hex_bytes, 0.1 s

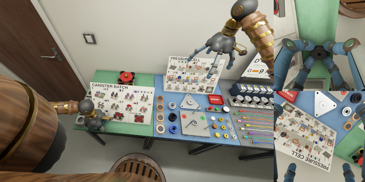R 425 485 541, 0 100 0, -95 0 31, 195, tips 0 -110 179, 109 0 179, 0 109 179, -109 0 179. L -268 849 291, 0 100 -1, 64 0 -77, 36, tips 0 27 179, 28 0 179, 0 -28 179, -28 0 179. Base. Camera 1720, 0 82 57, 100 0 0

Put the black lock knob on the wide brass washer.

800800800800800800000800800800800800800800800800800800800800800800800800800E488007B07E17928007D48008707D586B8007D5800800800
